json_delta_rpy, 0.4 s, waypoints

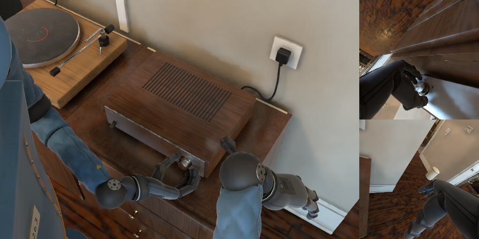R 605 -19 219, 0 0 -100, 100 0 0, 96, tips 17 -13 122, 29 106 124, 6 107 125, -18 107 121. L 451 203 59, 71 70 -1, -54 55 64, 43, tips 16 -17 123, 26 -77 125, 6 -76 124, -15 -77 121. Camera 343 -323 965, 12 60 -79, 98 -19 0

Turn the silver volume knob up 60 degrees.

{"right": {"position": {"x": 0.0, "y": 0.4, "z": 0.0}, "rotation": {"roll": 0.1, "pitch": -0.1, "yaw": 0.0}}, "left": {"position": {"x": -4.8, "y": -5.0, "z": 0.1}, "grip": 0.52, "thumb": {"thumb_x": 0.1, "thumb_y": 4.4, "thumb_z": 0.0}, "index": {"index_x": 0.0, "index_y": -4.0, "index_z": 0.0}, "middle": {"middle_x": 0.0, "middle_y": -4.8, "middle_z": -0.1}, "ring": {"ring_x": 0.0, "ring_y": -4.5, "ring_z": 0.0}}}
